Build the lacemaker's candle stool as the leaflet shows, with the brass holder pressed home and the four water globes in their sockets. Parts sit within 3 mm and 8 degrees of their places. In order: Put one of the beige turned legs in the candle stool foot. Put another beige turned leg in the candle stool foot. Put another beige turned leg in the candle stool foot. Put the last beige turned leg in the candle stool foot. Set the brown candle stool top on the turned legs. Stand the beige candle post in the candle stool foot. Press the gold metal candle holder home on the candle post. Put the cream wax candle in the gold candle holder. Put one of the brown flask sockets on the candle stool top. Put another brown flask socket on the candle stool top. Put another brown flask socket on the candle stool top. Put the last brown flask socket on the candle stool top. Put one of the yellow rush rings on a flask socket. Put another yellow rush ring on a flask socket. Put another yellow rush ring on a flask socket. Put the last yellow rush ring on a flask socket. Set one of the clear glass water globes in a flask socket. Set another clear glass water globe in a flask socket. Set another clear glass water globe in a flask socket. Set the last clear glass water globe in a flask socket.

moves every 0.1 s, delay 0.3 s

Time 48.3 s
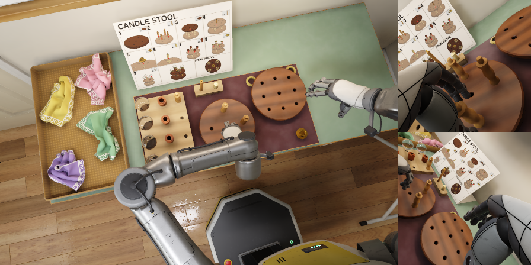C580 R603707310499600500426499567104t509490633i525612635m506613635r489613631e704656266 L532751289500600503531503405048t513481634i526417636m507417635r489456571e459679242

L489461508
L477473517
L467487525
L461496529
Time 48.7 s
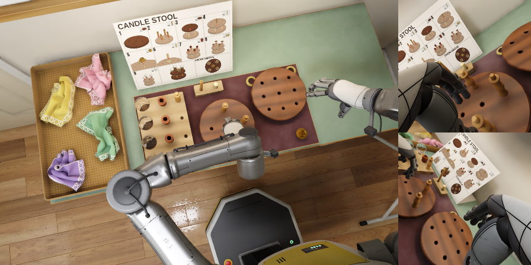C580 R603707310499600500426499567104t509490633i525612635m506613635r489613631e704656266 L531736290500600503531503405048t513481634i526417636m507417635r489456571e457669241

L460499530500500500500
L461500529
L461499529500500500500
L461499529
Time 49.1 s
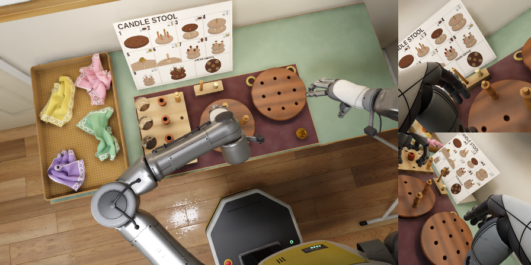C580 R603707310499600500426499567104t509490633i525612635m506613635r489613631e704656266 L518731301500600503531502405048t513481634i526417636m507417635r489456571e451664235

L461500529500500500500
L461500530
L461499530500500500500
L462501529
